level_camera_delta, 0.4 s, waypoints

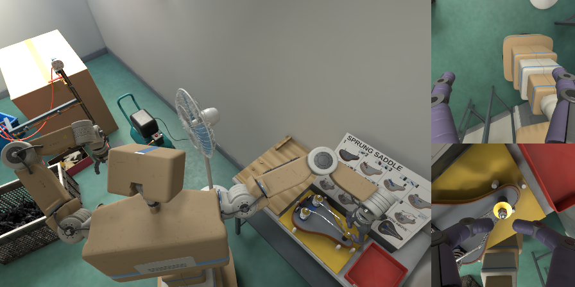R 474 1061 381, 0 100 -1, 4 -1 -100, 22, tips 0 -19 130, 0 19 131. L -519 939 643, 0 100 0, 99 0 13, 126, tips 0 75 146, 0 -74 147. Base. Camera 1203, -5 77 63, 100 7 0

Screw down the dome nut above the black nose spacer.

R501497501500409500499t500500500i500500500 L500500500500500500500 B500500500
